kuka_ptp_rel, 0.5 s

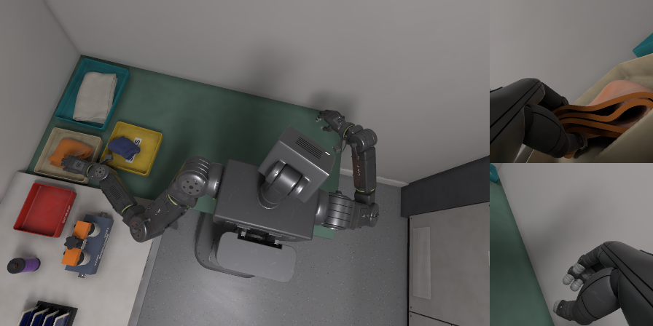R joints 11 41 0 133 -115 74 173, 446 -181 242, 25 24 -94, 67 66 34, 21, tips 13 22 105, 17 56 105, 4 56 105, -11 56 102, -23 58 92. L joints -39 23 54 83 142 30 -89, 97 770 34, 8 62 -78, -7 -78 -62, 9, tips 11 -26 105, 19 -46 106, 4 -49 106, -11 -47 102, -24 -44 92. Torso joints 759. Base. Camera -118 111 1213, 32 -3 -95, 22 -97 11

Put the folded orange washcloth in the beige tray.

R: GRIP(20.8)
L: PTP_REL {A1 -5.63, A2 7.28, A3 -5.81, A4 1.71, A5 11.64, A6 10.20, A7 -12.28}
L: GRIP(28.5)
L: SET_thumb({thumb_x -0.5, thumb_y 15.6, thumb_z 2.8})
L: SET_index({index_x -0.6, index_y -12.0, index_z 0.8})
L: SET_middle({middle_x -0.3, middle_y -8.4, middle_z 0.3})
L: SET_ring({ring_x -0.3, ring_y -8.9, ring_z 0.5})
L: SET_little({little_x 1.3, little_y -8.2, little_z -0.8})
